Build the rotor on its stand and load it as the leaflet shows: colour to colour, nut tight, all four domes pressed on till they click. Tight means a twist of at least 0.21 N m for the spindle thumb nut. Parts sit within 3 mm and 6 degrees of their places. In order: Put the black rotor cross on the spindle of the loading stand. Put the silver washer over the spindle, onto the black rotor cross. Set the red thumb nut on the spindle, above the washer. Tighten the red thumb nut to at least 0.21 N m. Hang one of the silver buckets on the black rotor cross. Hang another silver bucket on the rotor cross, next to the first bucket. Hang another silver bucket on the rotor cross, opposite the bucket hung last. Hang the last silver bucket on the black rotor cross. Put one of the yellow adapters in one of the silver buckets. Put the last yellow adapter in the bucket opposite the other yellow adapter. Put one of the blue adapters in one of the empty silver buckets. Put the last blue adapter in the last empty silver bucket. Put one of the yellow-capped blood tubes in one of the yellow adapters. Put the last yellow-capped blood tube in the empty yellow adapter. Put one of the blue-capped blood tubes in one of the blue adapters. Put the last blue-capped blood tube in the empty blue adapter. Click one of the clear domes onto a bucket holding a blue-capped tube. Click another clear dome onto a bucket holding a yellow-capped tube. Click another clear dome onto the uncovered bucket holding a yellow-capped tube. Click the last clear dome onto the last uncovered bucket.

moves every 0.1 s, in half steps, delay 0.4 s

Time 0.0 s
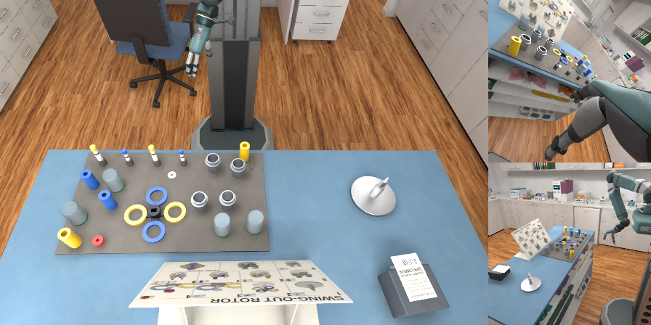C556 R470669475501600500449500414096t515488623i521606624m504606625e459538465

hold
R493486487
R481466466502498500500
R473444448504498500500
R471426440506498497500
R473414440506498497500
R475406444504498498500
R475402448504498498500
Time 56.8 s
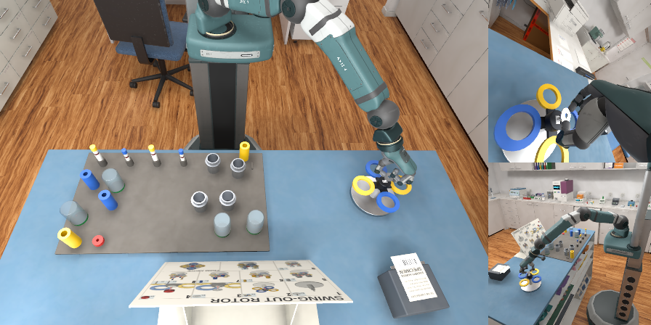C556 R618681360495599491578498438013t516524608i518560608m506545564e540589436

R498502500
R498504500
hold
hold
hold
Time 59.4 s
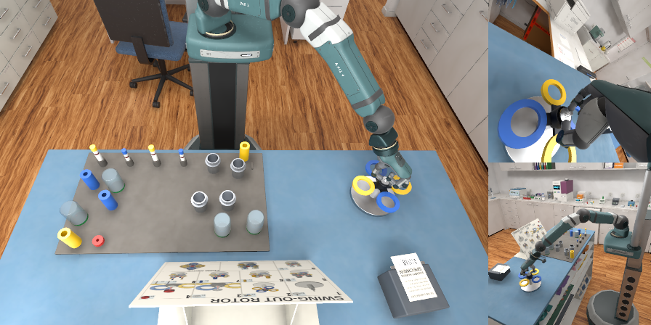C556 R617686360495599491578498438013t516525607i518561608m506545564e541592436

Rt500498499i498515499m500500506
Rt500500499i498509499m500500506
R494498499i500501500m500500506
R473492494500504500500t500501500i500497500m500499504
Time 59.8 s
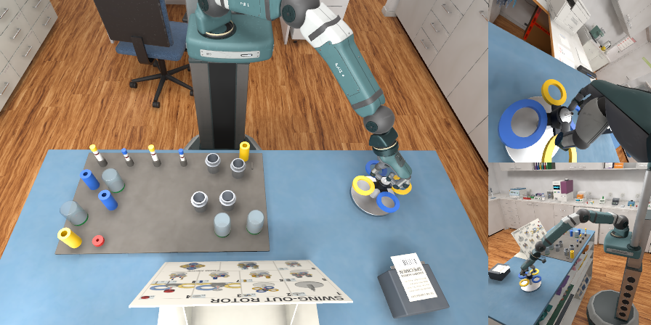C556 R617687360495599491578498438019t516521607i518565608m506545564e541592436

R449486491500508500500m500499503
R421488487502512500500i500498500
R402494483502516500500
R394500479502516500500
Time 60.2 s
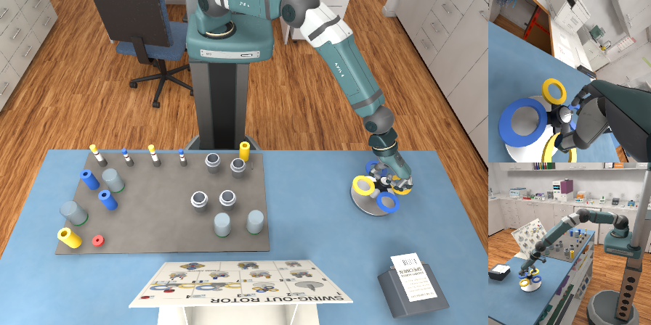C556 R616687360495599491578498438026t516520606i516576607m506544572e541592435

R394502477500516500500
R392504478502518500500
R392504480502520500500
R392502478502518500500
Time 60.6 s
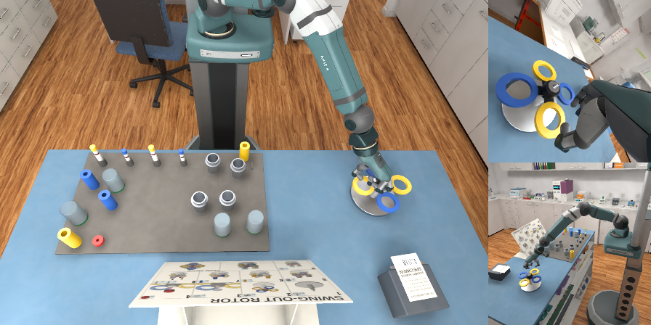C556 R598685357495600492571498430023t516520606i516573607m506543574e534582434

R392502478502518500500
R392502478502520500500
R390502478500520500500
R390504480500520500500
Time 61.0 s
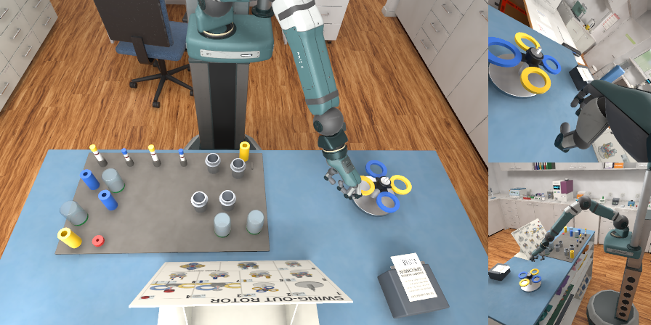C556 R576685353495600494561498421023t516520606i516573607m506543574e524574432

R390504478502520500500
R392504478502522500500
R392502478502522500500
R390502480500522500500
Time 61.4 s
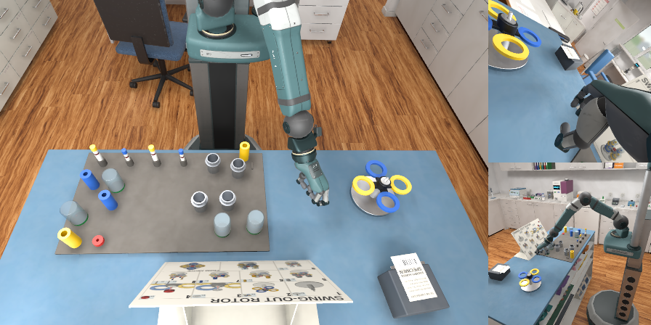C556 R552686349495600495549498413023t516520606i516573607m506543574e514569430

R390502480500522500500
R390502480500522500500
R390502478500522500500
R390502480500522500500
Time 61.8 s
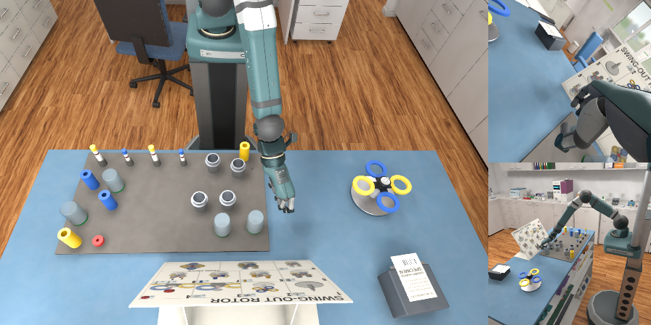C556 R530687345495600497534499406023t516520606i516573607m506543574e504567428

R390504480500522500500
R390504480500522500500
R390502480502522500500
R390502480502520500500
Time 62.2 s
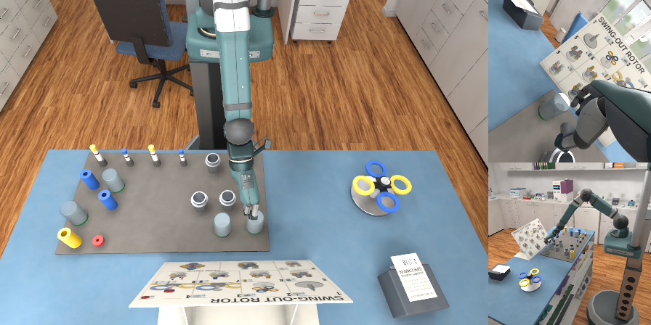C556 R507687341496600498518499402023t516520606i516573607m506543574e494567426

R390502480500520500500
R390504482500520500500
R390502482500520500500
R390502482498520498500
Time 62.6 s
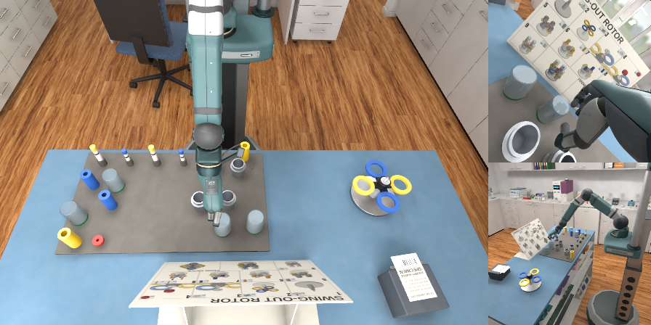C556 R484688337497600500502500400023t516520606i516573607m506543574e484568424

R390502482498520498500
R390502482500520500500
R390502480500518500500
R390504482500518500500
